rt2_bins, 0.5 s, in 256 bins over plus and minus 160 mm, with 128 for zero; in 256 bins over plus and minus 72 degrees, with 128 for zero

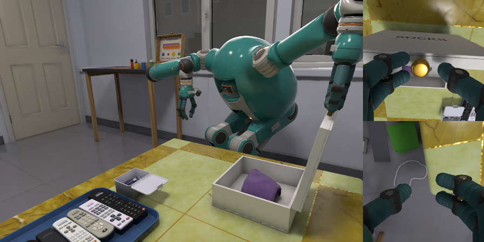R 416 16 127, -1 0 -100, 94 33 0, 27, tips 0 -22 145, 12 22 146, -12 21 146. L 423 685 296, 6 -9 -99, 89 45 1, 31, tips 0 25 146, 12 -23 147, -12 -23 147. Base. Camera 965 977 413, -45 -85 -27, -88 48 -3

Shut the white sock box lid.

0 128 128 128 128 128 128 201 128 128 128 128 128 128 128 128 128 128 128 126 128 128 128 232 128 122 128 128 135 128 128 133 128 128 128 128
